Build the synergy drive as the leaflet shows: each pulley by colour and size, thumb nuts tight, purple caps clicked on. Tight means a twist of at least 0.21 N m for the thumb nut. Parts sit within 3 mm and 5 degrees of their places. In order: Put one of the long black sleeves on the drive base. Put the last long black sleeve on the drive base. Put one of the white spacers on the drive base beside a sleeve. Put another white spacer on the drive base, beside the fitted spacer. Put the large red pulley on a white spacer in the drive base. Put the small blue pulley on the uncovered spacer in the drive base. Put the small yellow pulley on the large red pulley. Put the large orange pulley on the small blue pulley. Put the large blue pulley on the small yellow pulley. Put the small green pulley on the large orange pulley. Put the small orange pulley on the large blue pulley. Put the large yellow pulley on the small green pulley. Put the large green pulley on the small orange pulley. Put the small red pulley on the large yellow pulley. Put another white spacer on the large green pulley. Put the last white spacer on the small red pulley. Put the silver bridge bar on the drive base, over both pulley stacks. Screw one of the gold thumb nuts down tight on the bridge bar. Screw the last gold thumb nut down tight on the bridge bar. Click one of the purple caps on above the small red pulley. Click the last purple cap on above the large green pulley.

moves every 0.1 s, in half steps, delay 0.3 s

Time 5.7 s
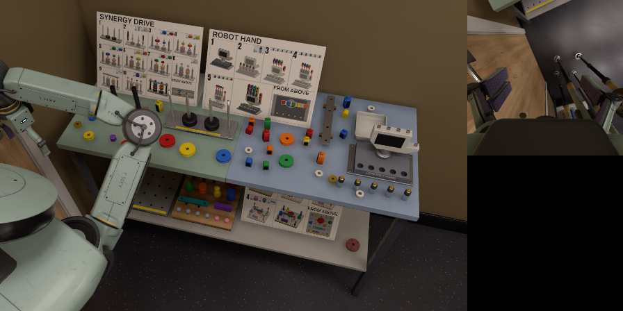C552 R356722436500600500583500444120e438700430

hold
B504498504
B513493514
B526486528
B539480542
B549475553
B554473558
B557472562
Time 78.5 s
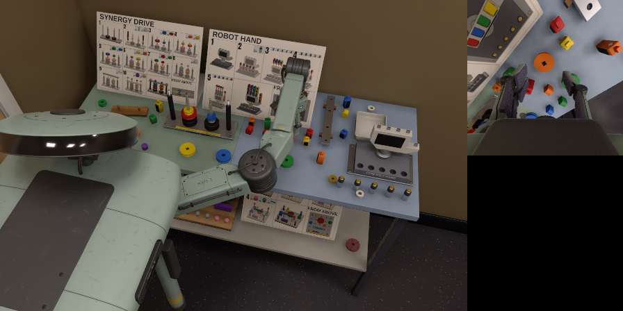C552 R545769496501600500552500414064e513724413

R499544504500500503500
R500568503
R500574503
R500566500
R500544500
R500522500
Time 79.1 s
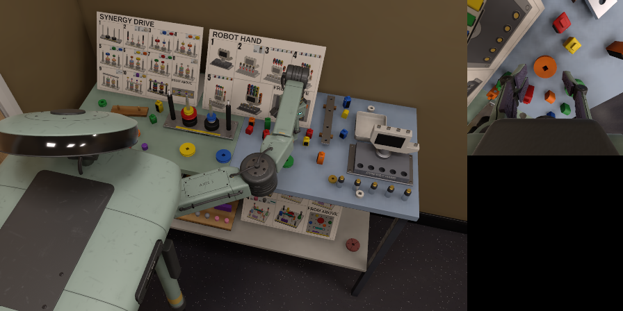C552 R545779497499600500552500414064e514728413

hold
hold
hold
R500498500500500500460
R500498500500500500460
R500500500500500500460
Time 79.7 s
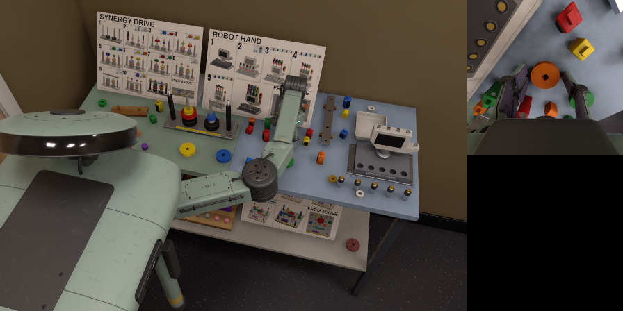C552 R545787497499600500552500414064e515733412

R500500500500500500460
R500500500500500500460
R500500500500500500490
R500500500500500500490
R500500500500500500490
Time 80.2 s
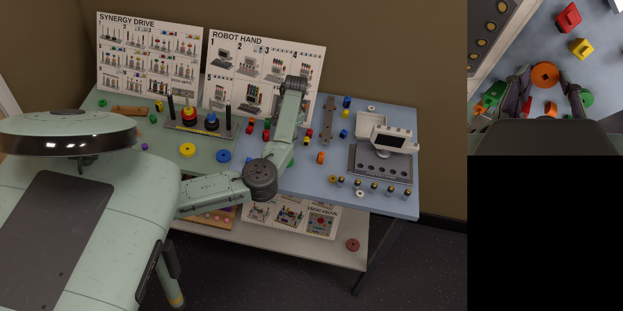C552 R545787497499600500552500414051e515733412

R500490500
R497474500
R490448502500498500500
R479426505500496500500
R465410509500494500500
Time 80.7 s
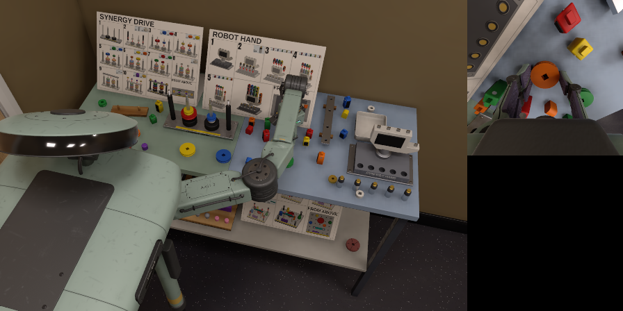C552 R545786497499600500552500414050e515732412

R452408511500492500500
R443410513500492500500
R436416515499492501500
R429422517499492501500
R417430520500490500500
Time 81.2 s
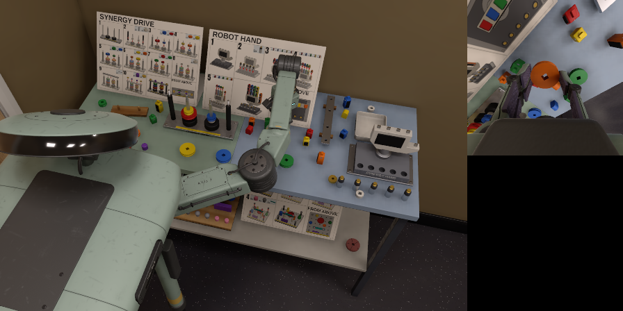C552 R537766499500600501556501417050e513723413

R412442520500490500500
R406454521499490501500
R401466524499490501500
R397476525500490500500
R395484524500490500500
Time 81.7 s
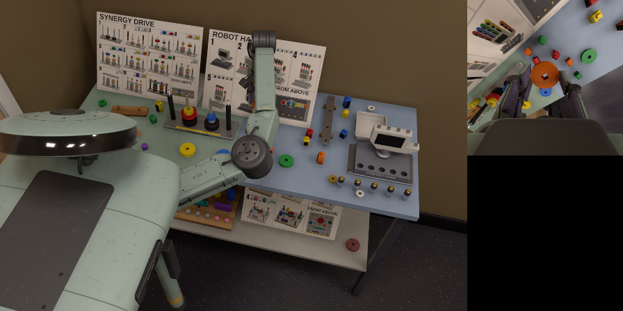C552 R517748503500600500562500422050e509713416

R395492524500492503500
R398500524500492503500
R408506522499492501500
R424512518500494500500
R455520511
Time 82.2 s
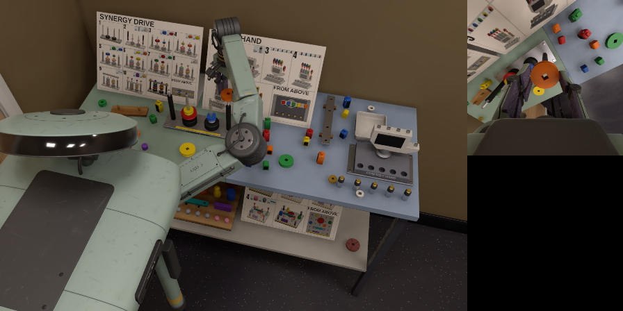C552 R490743510500600500568500427050e505708424

R480520504
hold
hold
hold
hold
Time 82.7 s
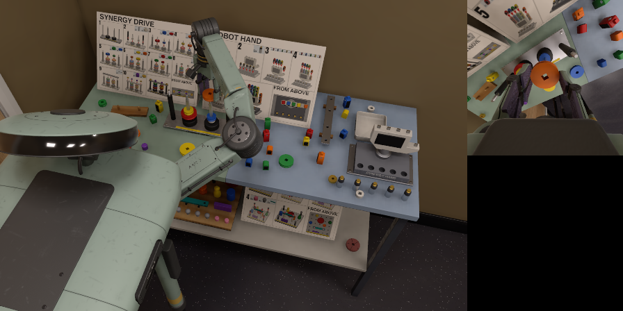C552 R477747513500600500571500429050e503709430

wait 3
R500510500500498500500
R500520500
R500524500
R500524500
R500530500
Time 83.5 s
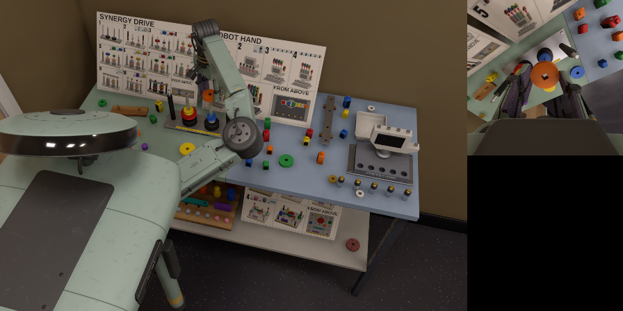C552 R477748513500600500571500430050e503709430

R500538500
R500548500e508516497
R500554500e510518495
R500562500
R500560500
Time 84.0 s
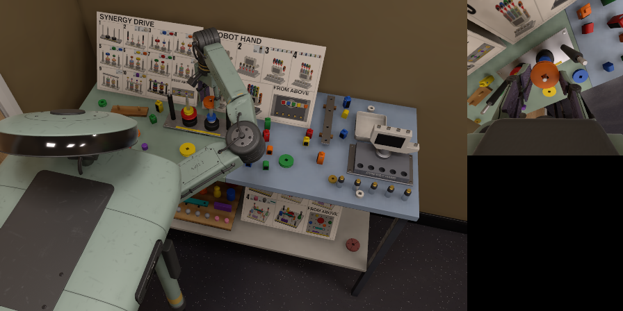C552 R477756513500600500571500430050e505713429

R500546500
R500530500
R500512500
R500504500
hold
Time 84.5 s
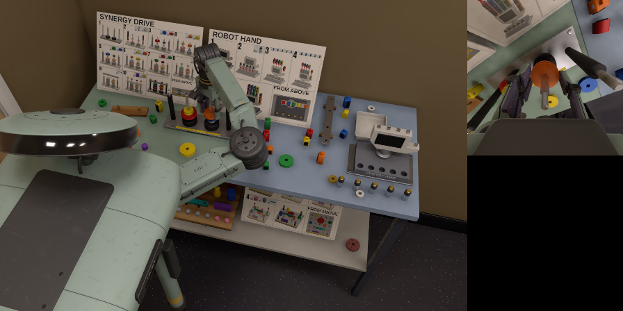C552 R477770513500600500571500430050e507719429

hold
R500500500500500500516
R500498500
hold
R500494500
R500478500
R500458500
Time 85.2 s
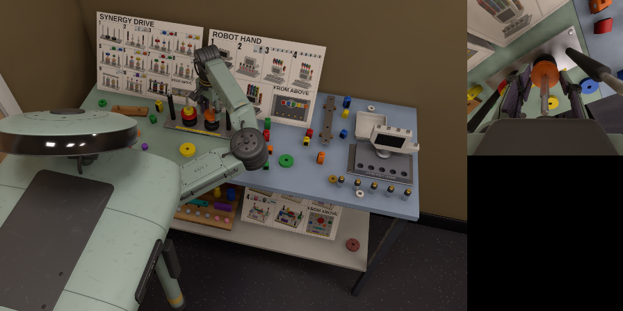C552 R477771513500600500571500430054e508719428

R500430500
R503410497500498500500
R505408483500494500500
R511420464500488500500
R520452442500480500500
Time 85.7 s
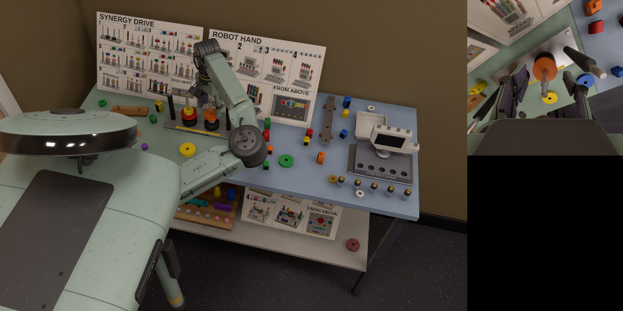C552 R477762513500600500571500430066e506716428

R524482425499472501500
R529514411499466501500
R533534403499464499500
R532550405499464499500e522524398
R529562413497468500500e513516399
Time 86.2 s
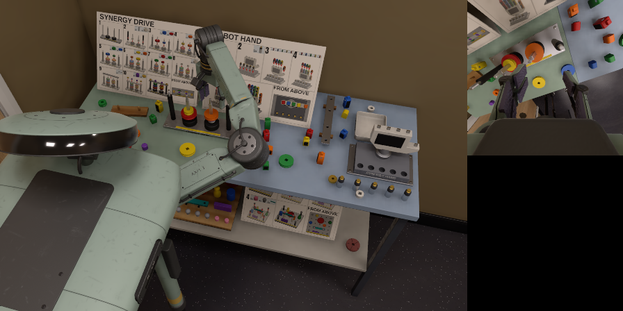C552 R480746502500600501580501440066e508710419

R521574438499478501500e509526427
R512580463499486501500
R505568483
R501546493
R499522499500500500500
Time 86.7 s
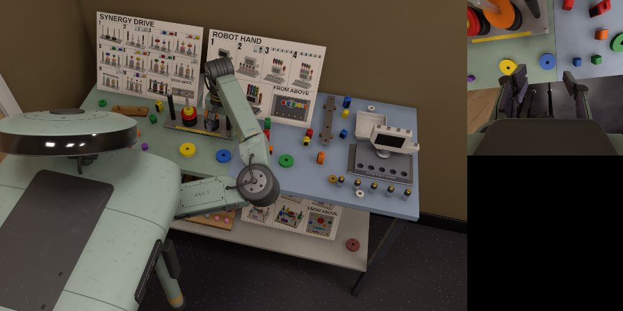C552 R487759480500600501594500465066e513717395

R500508500
hold
hold
hold
R500520500
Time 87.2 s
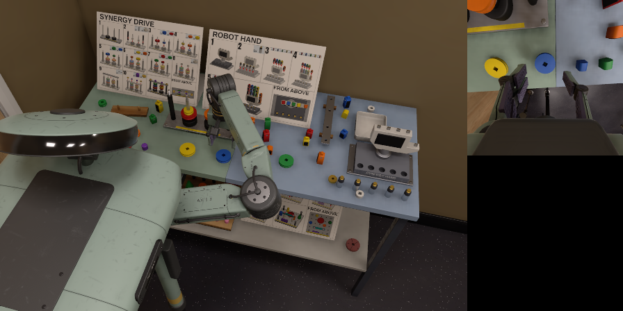C552 R488770478500600500595501468066e514723392

R500544500499500499500
R500566500
R499574499
R500564500
R500544500
R500520500
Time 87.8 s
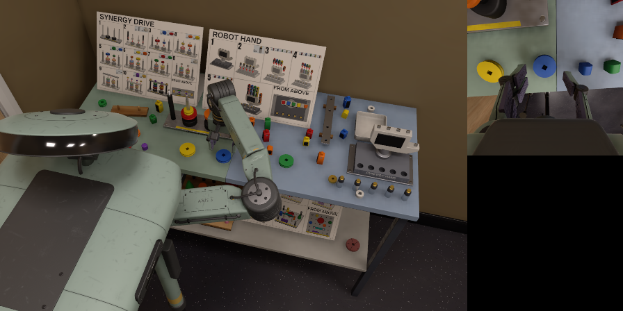C552 R488777478500600499595500468066e515727392

hold
hold
hold
R500500500500500500460
R500500500500500500460
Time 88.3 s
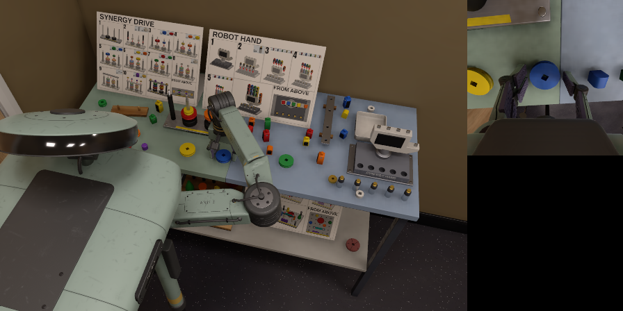C552 R488787478500600500595500468066e516732392

R500500500500500500460
R500500500500500500460
R500500500500500500460
R500500500500500500490
R500500500500500500490
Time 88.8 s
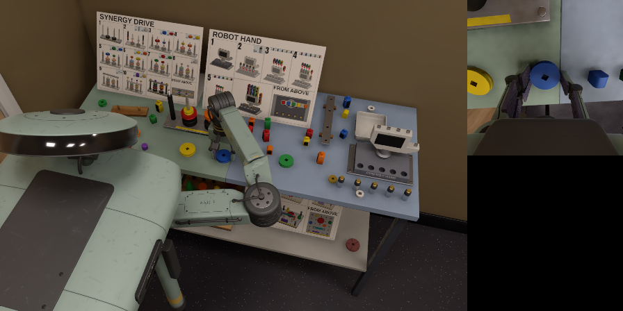C552 R488787478500600500595500468053e516732392

R500500500500500500490
R500492500500502500500
R500476500500508500500
R499454504500516500500
R493434507500524500500
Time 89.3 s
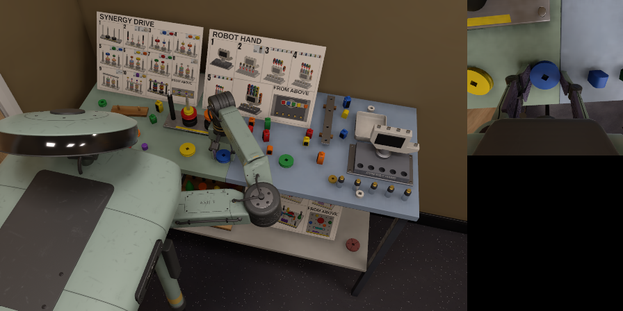C552 R488787478500600500595500468052e516732392

R485420519500530500500
R476418530500534500500
R465422541500536500500
R457424553500538500500
R452428559500538500500
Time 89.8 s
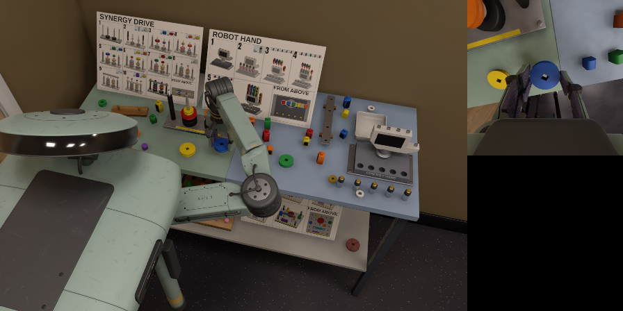C552 R486772480500600500587500450052e515724394

R449434562500536500500e468438568
R448442564501536501500
R449450562501536501500e471472574
R448460564500536500500e474492579
R445470567501536499500e469490580
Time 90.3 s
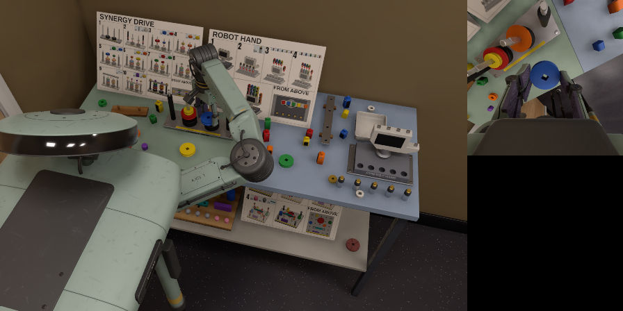C552 R474754495500600499566499425052e509709411

R445484567501536499500e463482571
R451496561503532500500e465488563
R461506549501524501500e477508552
R474510535501518501500e488520543
R484508521500510500500e494518527
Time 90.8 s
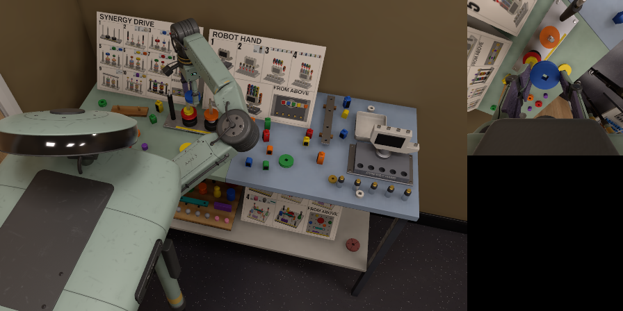C552 R461746511500600499538499408052e500703431

R493504507501504499500e499508510
hold
hold
hold
hold
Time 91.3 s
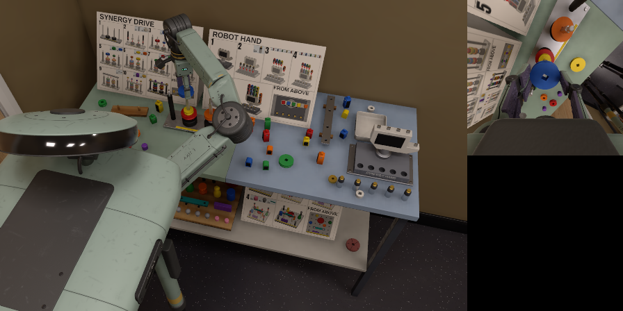C552 R455747518500600500527500404052e496706440

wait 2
R501510501
R501520501
R501528501
R500532500
R500538500
R500544500
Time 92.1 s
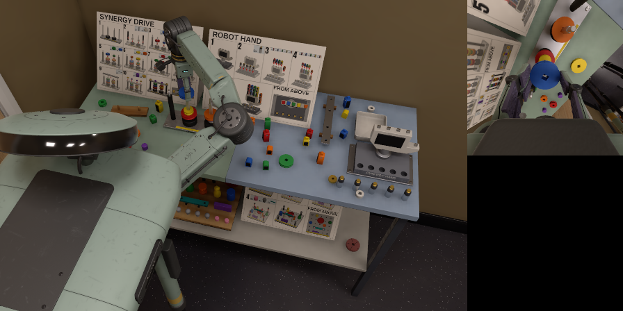C552 R456750518500600500527500404052e497707440

R500554500
R500562500
R500550500
R500532500
R499516499
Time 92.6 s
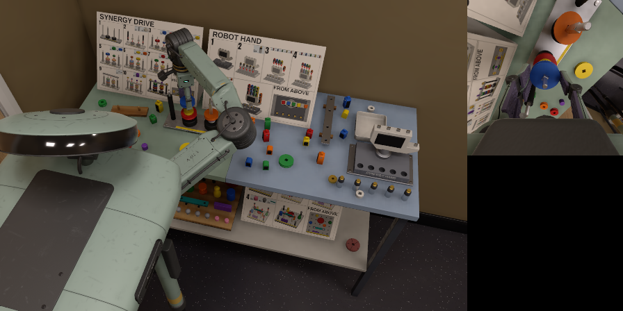C552 R456762518500600500527500404052e499711440

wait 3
R501498499500500500511
hold
R500496500
R500492500
R500476500
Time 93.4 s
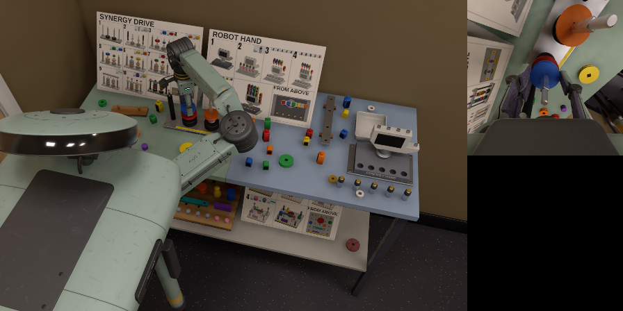C552 R456768518500600500527500404052e501715440

R500454500
R497426500
R490406502
R467412510
R440434519
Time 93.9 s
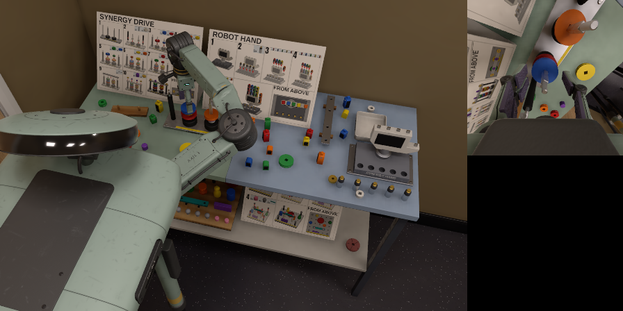C552 R456761518500600500527500404063e500713440

R411464527
R397488531
R389504534
R389510534
R390516533
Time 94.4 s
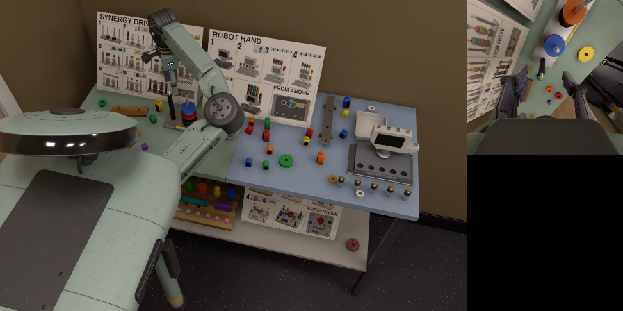C552 R442744522500600500527500404063e491704447

R387520533
R390528533
R393532533
R395540532
R395546532501498501500
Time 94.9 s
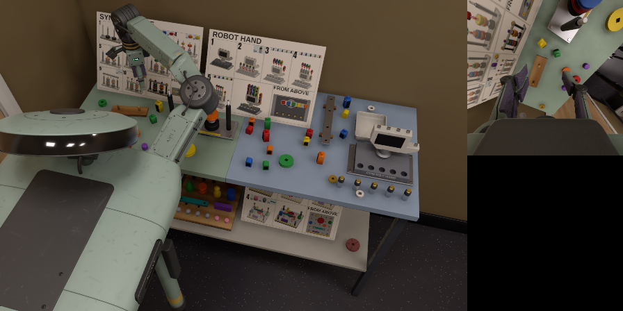C552 R413748531501600499527499404063e473704464

R397550531
R401552532
R407552529
R415550526
R433540521
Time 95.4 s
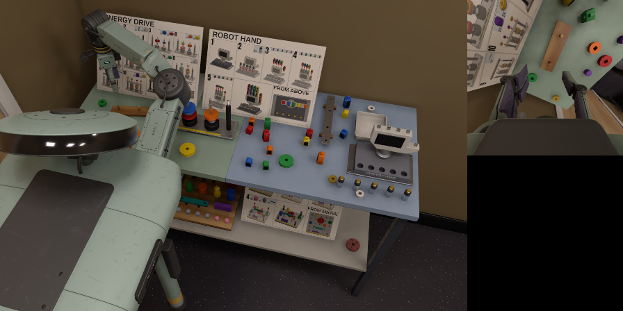C552 R385759539501600499528499404063e452709477

R457526515
R481512507
hold
R501502501
hold
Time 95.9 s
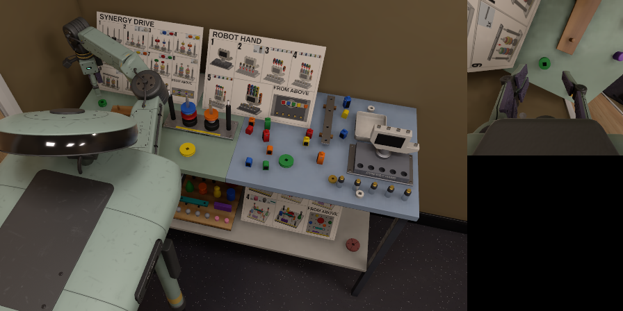C552 R368768544501600500528499404063e434716483

hold
hold
R500512500499500501481
R500528500
R500550500
R500560500
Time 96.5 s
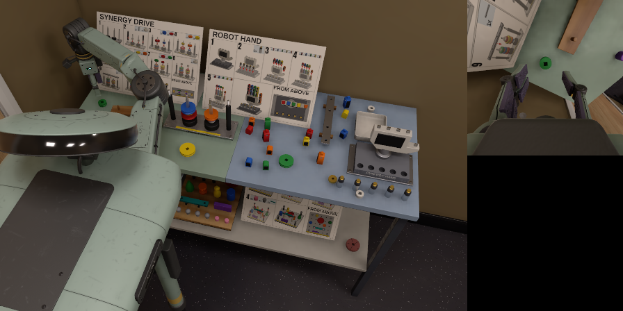C552 R368769544500600500528500404063e434717483

R499562499
R500552500501502501500e509516502
R500540500
R501526499
R501514499
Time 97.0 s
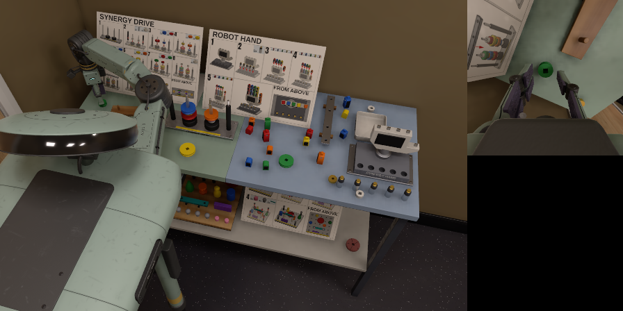C552 R368782544500600499528499404044e436722485

hold
hold
hold
hold
R499500501500500500460
R499500501500500500460
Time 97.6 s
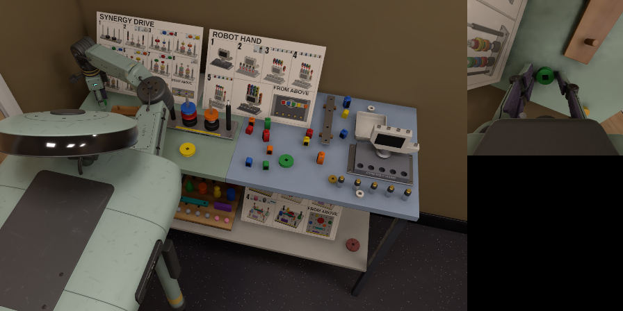C552 R368787544499600500527500404044e437724485

R499500499500500500460
R500500500500500500460
R500500500
hold
hold
hold
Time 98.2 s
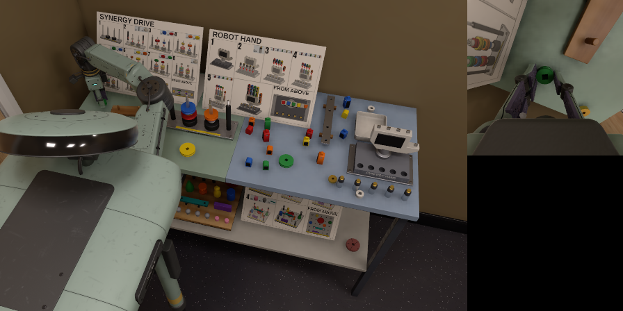C552 R368787544499600500527500404031e437724485

R500496500
R500480500
R504458498500498500500
R515432495500496500500
R529416491500492500500
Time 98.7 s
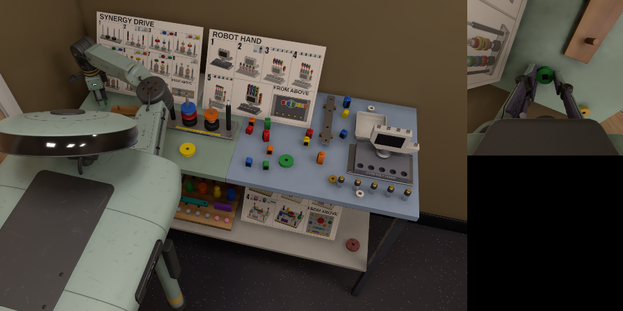C552 R368787544499600500527500404030e437724485

R553418486500486500500
R573426479499480499500
R587438476499478499500
R591442474499476499500
R592446472499474499500
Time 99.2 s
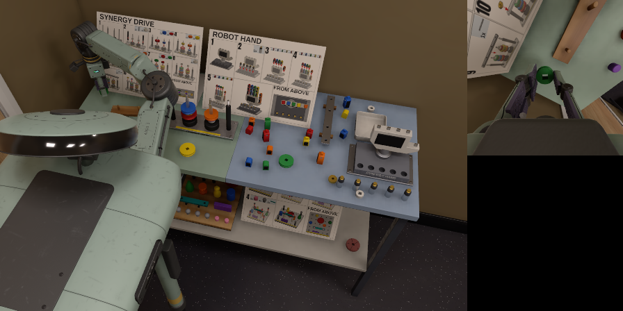C552 R376768542499600501535501406030e442716482

R595446472499474499500
R596450471499474499500
R598454472497474500500
R602458471499474499500
R605464470499474499500
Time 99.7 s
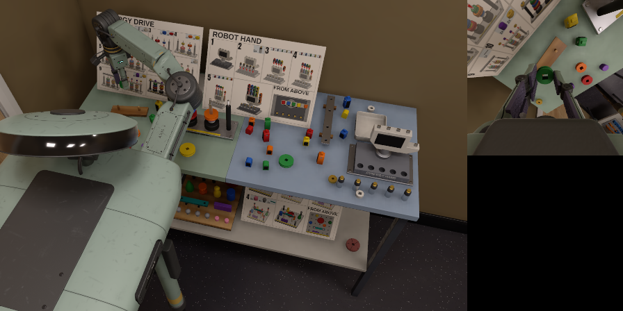C552 R399753535499600501554501416030e461708473

R606474469499472499500
R605482470497474500500
R607488470500474500500
R606496469500474500500e559508443
R606504469499474499500
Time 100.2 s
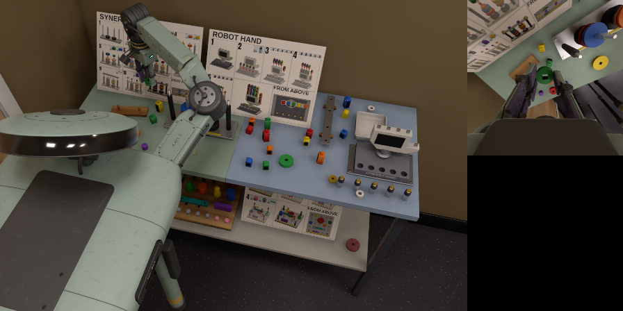C552 R426744527500600501573501432030e479706460

R609508469499474499500
R605512470499474499500
R605514470499474499500
R596514471500478500500
R588514474500480500500
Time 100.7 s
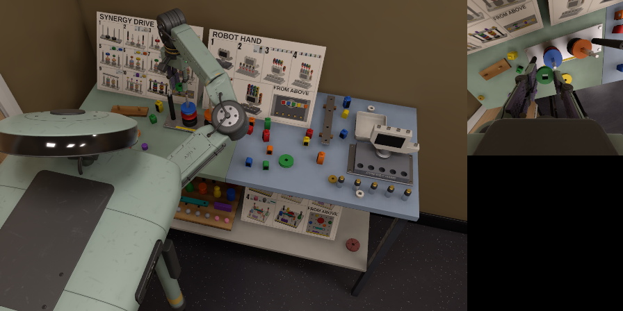C552 R454744519499600500587501451030e495709445

R566510481500484500500e519496461
R542506489499490499500e505476470
R521500495e499478483
hold
hold
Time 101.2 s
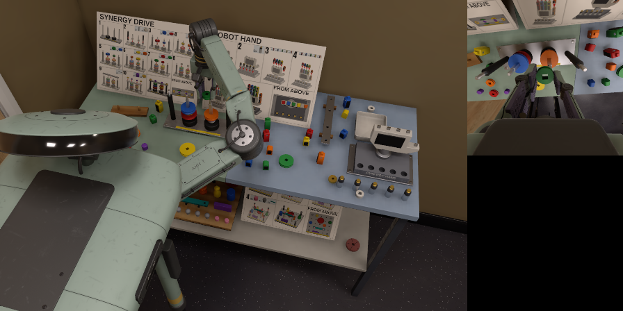C552 R475747513499600500594501467030e504714432

R500500500
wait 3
R500510503
R500520503500498500500
R500528503
R500532500
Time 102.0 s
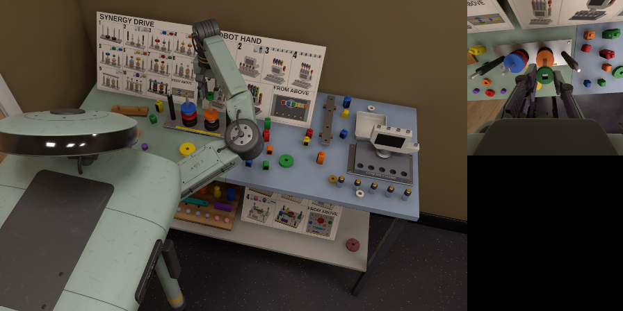C552 R477747512499600500595501468030e504712430

R500538500
R500546500
R500556500
R500560500
R500548500
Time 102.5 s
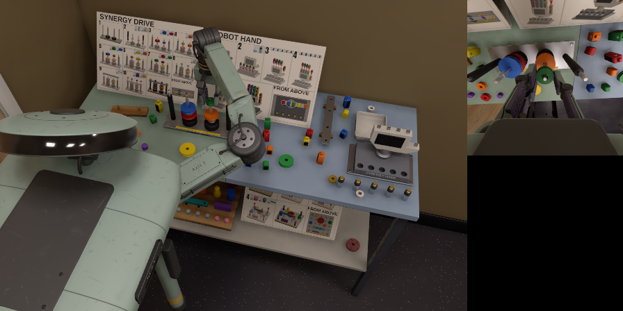C552 R477756513499600500595501468030e506715430

R500534500
R500516500
hold
hold
R500500500500500500516
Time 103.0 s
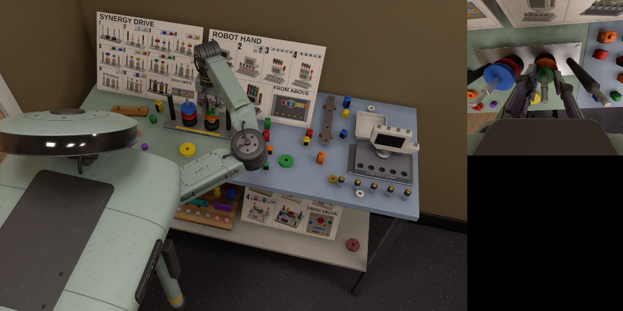C552 R477768513499600500595501469030e508722429

R500498500
hold
R500494500
R500476500
R500454500
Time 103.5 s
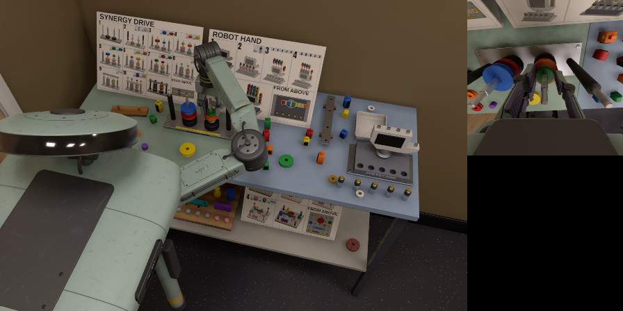C552 R477767513499600500595501469039e508722429

R500426500
R497408500
R484410499
R464430495
R434464492
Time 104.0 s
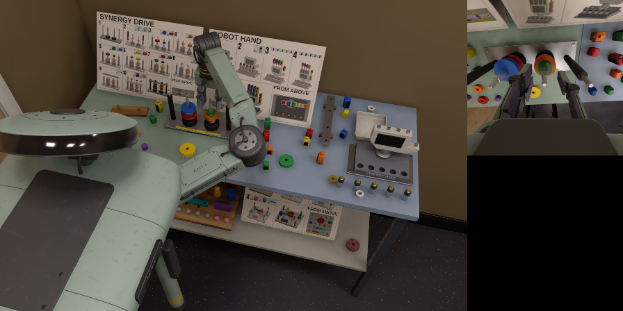C552 R477756513499600500595501468046e507718430

R405486489
R387500488e477478525
R383504486
R386512486
R385522488
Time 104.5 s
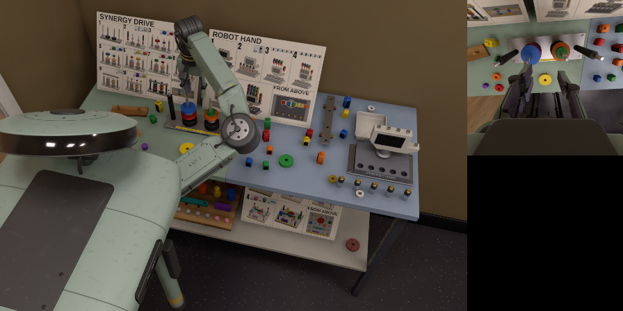C552 R461744511500600500595500468046e502709433

R387534488500502500500
R392542489
R395554489e472522555
R405562489e472540561
R415570490
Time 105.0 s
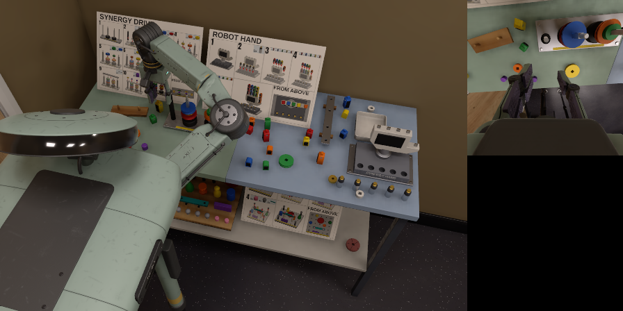C552 R432749508501600500595499468046e494705443

R426568493
R446556494
R466538496
R484518497
hold
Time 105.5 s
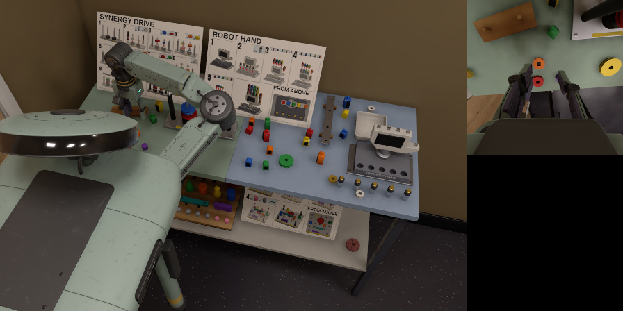C552 R409766505501600500595499468046e486712457

hold
hold
hold
R501522501
R501544501
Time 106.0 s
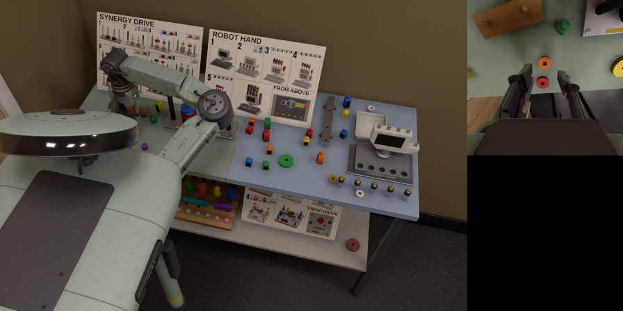C552 R406769505500600500595500468046e484714460

R500566500
R499576499
R500566500
R500542500
R500520500
